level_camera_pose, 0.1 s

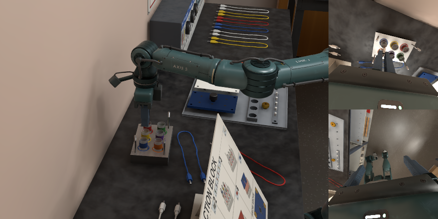R 781 562 1644, 0 100 0, 94 0 35, 110. L -41 761 1175, 0 100 0, 10 0 99, 7. Base. Camera 889, 1 52 85, 100 -2 0
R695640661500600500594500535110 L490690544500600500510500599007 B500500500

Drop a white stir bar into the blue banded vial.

L490693544500600500510500599006
